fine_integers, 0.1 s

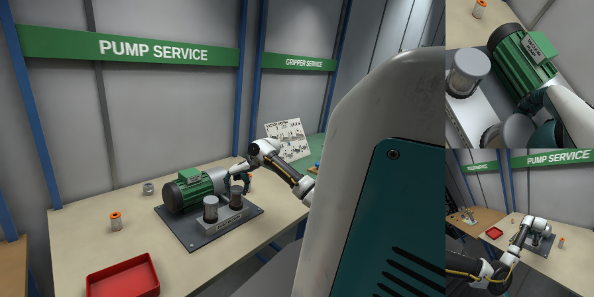R 522 -346 131, 0 -1 -100, 92 39 -1, 49, tips 16 14 125, 24 77 125, 6 78 125, -10 42 56, -22 42 51. Base. Camera 8 216 593, 69 -64 -35, -67 -74 4
52152,-34594,13139,17368,26160,-139,4878,1600,1378,12467,2437,7684,12529,562,7829,12529,-1034,4228,5595,-2197,4184,5051,0,0,0

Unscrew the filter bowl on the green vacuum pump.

52158,-34838,13010,10518,29570,26,3364,1602,4713,11657,2291,6115,12231,572,6318,12126,-1059,4250,5581,-2158,4187,5032,1,-23,-2
